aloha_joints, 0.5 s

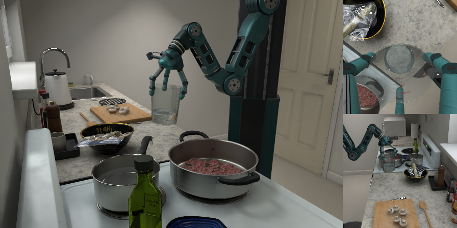R joints 54 16 131 8 -102 162, 314 -323 1129, -1 -18 -98, -82 56 -9, 110, tips 0 -65 153, 54 31 153, -54 31 153. Torso joints 832. Camera 1253 7 1312, -92 -30 -26, -31 95 0
[0.938, 0.284, 2.289, 0.133, -1.773, 2.834, 0.75, 0.000, -0.065, 0.153, 0.054, 0.031, 0.153, -0.054, 0.031, 0.153, 0.832]

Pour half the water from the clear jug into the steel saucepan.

[0.847, 0.363, 2.289, 0.142, -1.861, 2.774, 0.65, 0.000, -0.036, 0.152, 0.013, 0.003, 0.144, -0.013, 0.005, 0.144, 0.832]
